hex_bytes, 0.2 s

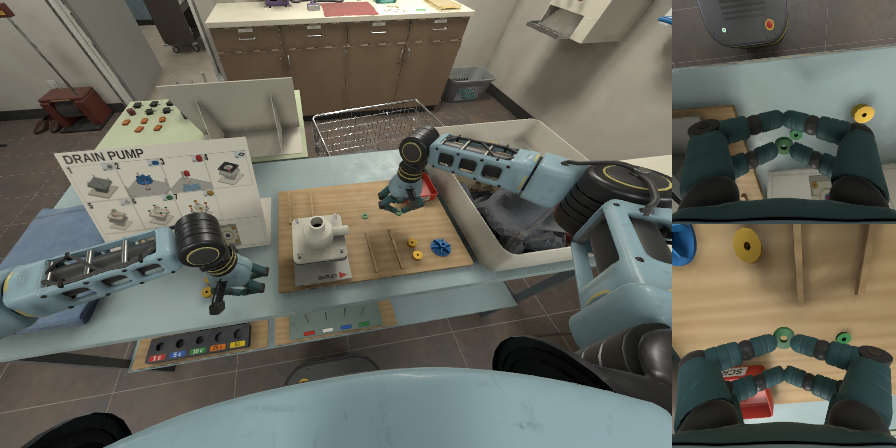R 182 522 425, -1 100 0, -100 -1 -4, 10, tips 19 -13 108, 19 13 108, -19 6 108, -19 -6 108. L -220 532 190, 0 100 0, -100 0 -5, 0, tips 19 5 108, 19 -7 108, -19 -13 107, -19 13 107. Base. Head -9 54. Camera 583, 0 82 58, 100 0 0

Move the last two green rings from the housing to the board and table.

7DE77C93E7FF7F375EFFF80080080080080080080080080080080080081185F94C7FB802767FFF800800800800800800800800800800800800800800800800800
